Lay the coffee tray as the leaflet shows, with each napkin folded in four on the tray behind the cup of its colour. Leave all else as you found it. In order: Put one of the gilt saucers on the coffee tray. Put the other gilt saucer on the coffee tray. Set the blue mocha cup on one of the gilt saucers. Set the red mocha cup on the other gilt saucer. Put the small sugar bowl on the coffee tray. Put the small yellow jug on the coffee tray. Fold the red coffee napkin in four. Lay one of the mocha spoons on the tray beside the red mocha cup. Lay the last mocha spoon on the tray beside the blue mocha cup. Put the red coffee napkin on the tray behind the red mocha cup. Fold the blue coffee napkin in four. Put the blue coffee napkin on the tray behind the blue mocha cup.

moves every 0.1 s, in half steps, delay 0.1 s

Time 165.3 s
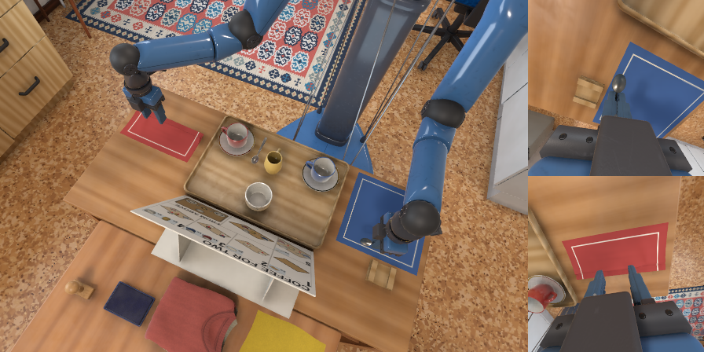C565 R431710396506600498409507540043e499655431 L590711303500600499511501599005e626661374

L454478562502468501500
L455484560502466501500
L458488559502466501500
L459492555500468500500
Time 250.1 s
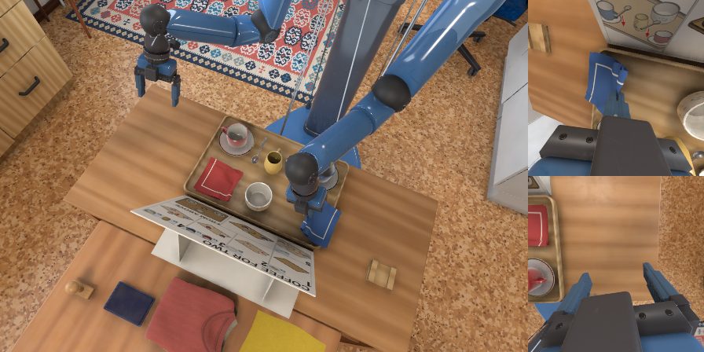C565 R434700405486594469403494525094e513668452 L546715322527596488413529539002e591654382

L483516507497500497500
L485516507498500495500
L484516509
L483516507499500497500
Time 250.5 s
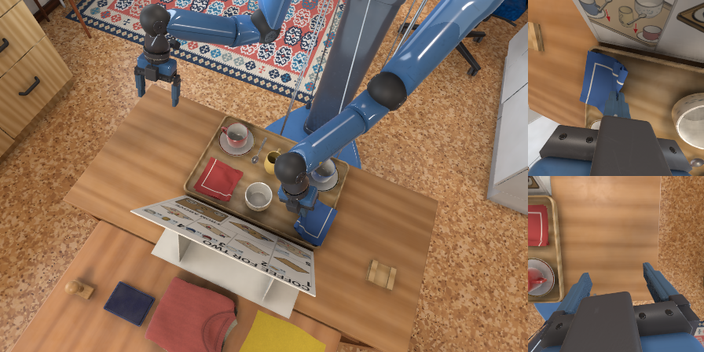C565 R434700405486594469403494525094e513668452 L542719324530595487414533539002e587652381

L483518507497500497500
L485518507497500497500
L485518507499500497500
L485516507499500496500
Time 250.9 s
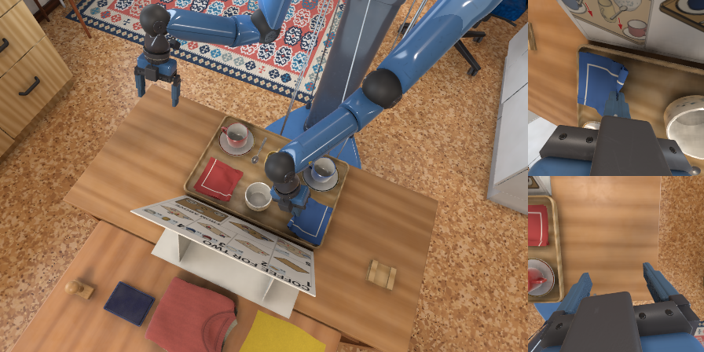C565 R434700405486594469403494525094e513668452 L539723326532593486415536538002e582649381

L483514507498500495500
L483512507
L485510507499500497500
L487508506499500497500
